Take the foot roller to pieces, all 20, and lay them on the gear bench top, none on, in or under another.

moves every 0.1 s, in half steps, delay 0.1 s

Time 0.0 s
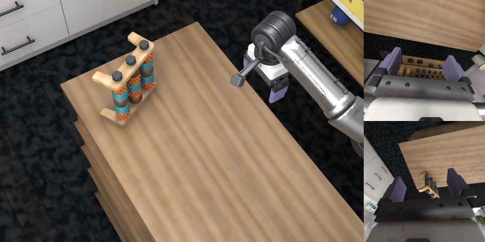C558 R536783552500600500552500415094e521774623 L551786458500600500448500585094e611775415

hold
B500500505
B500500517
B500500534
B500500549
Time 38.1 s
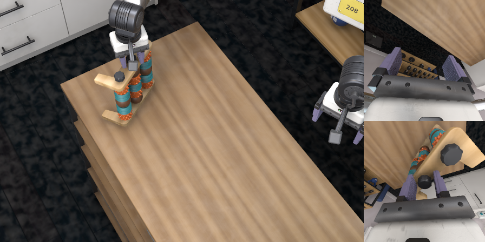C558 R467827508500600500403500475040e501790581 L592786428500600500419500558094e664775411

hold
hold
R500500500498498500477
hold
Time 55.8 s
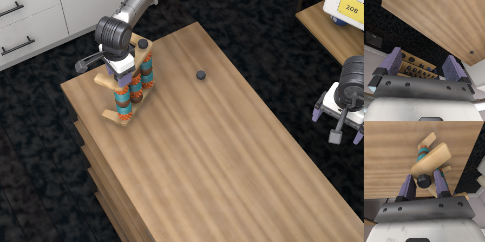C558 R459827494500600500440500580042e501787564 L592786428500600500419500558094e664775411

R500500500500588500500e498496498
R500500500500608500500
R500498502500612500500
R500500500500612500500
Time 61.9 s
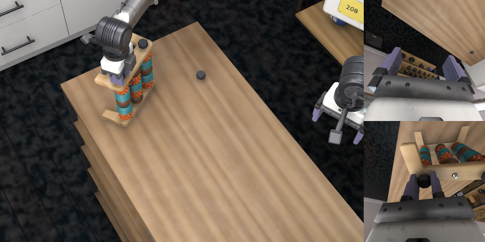C558 R459827493500600499527501596027e501787564 L592786428500600500419500558094e664775411

R498502504500388500500
R498502504500394500500
R498502502500434500500e500492502
R498502502500474500500
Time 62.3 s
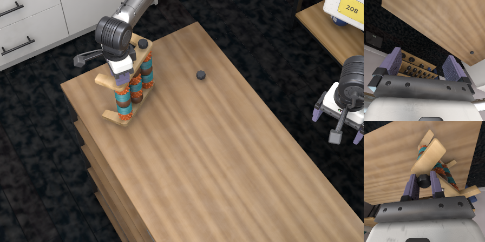C558 R459827493500600500450501587027e501787564 L592786428500600500419500558094e664775411

hold
hold
R498502502500502500515
R498502502500502500513
hold
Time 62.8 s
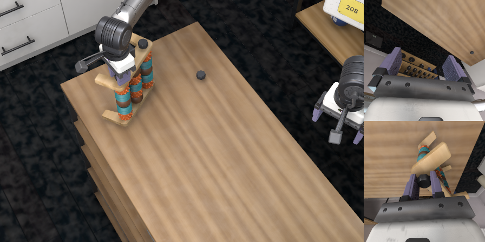C558 R459827493500600500440501580027e501786564 L592786428500600500419500558094e664775411

hold
hold
hold
R500500500500508500500
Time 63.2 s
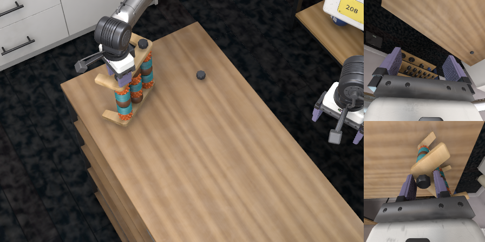C558 R459827494500600500440501580040e501786564 L592786428500600500419500558094e664775411

R500500500500546500500
R500500500502586500500
R500500500502608500500
R500500500500612500500
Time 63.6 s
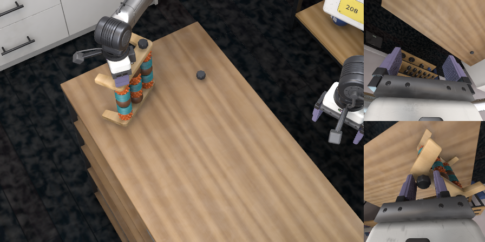C558 R459827494500600500478500598040e501787564 L592786428500600500419500558094e664775411

R500500500500612500500
R500500500500612500500e500500500
R500500500500612500500
R500500500500612500500
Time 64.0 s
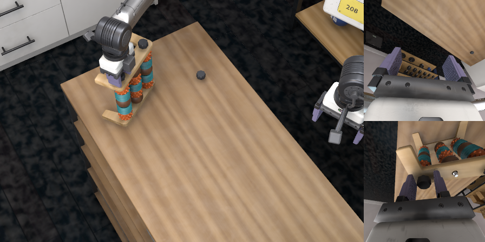C558 R459827494500600500556500583040e501788563 L592786428500600500419500558094e664775411

R500500500500612500500
R500500500500612500500e500496502
R500500500500612500500
R498498500500612500500
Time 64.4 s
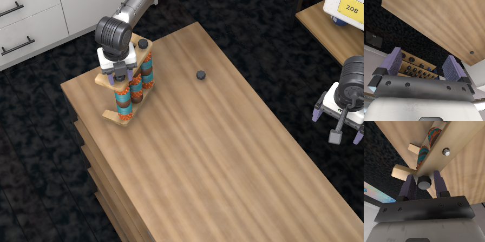C558 R459827494500600500599500516040e501788564 L592786428500600500419500558094e664775411

R500500500500612500500
R500500500500614500500
R500500500500612500500
R500500500500612498500e500500498
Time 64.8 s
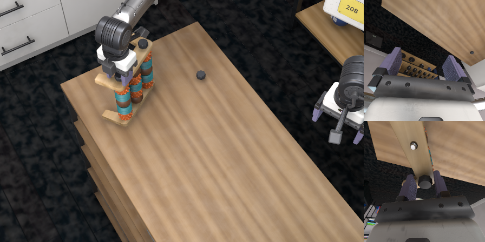C558 R459827494500600500579500439040e501789564 L592786428500600500419500558094e664775411

R500500500500612498500
R500500500500612500500
R500502500500612500500
R502500500500612500500e500500502
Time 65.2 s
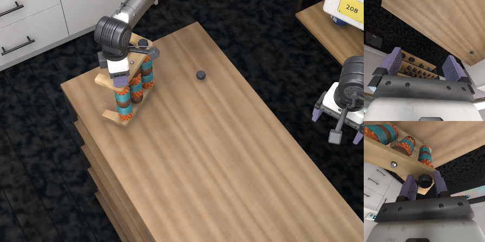C558 R459827494500600500510500400040e501789563 L592786428500600500419500558094e664775411

R500500500500612500500
R500498500500612500500
R500500500500612500500
R500500500500612500500
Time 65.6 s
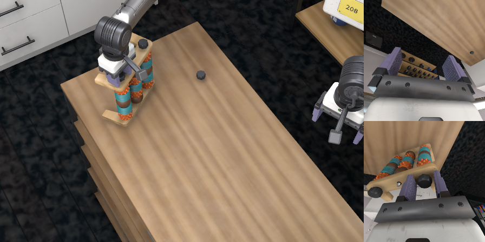C558 R459827494500600500434500425040e501790563 L592786428500600500419500558094e664775411

R500502500500612500500e500500500
R500500500500606500500
R500498500500568500500
R500500500500526500500
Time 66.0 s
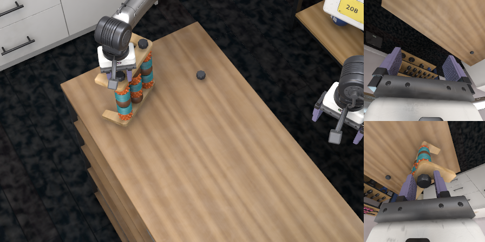C558 R459827494500600500400500491040e501791563 L592786428500600500419500558094e664774411

hold
R500500500500500500476
hold
hold
hold
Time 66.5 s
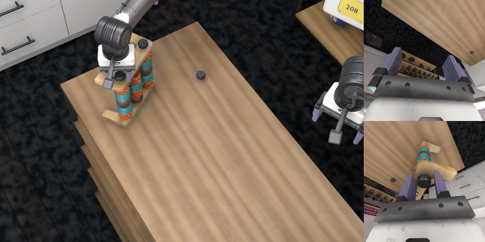C558 R459827494500600500400500496038e501791563 L592786428500600500419500558094e664775411

hold
hold
R500500500500492500500
R500500500500454500500
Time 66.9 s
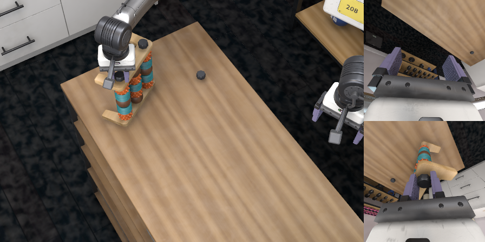C558 R459827494500600500400500496028e501791563 L592786428500600500419500558094e664775411

R500500500500414500500
R500500500500392500500
R500500500500388500500e500494502
R502500500500386500500
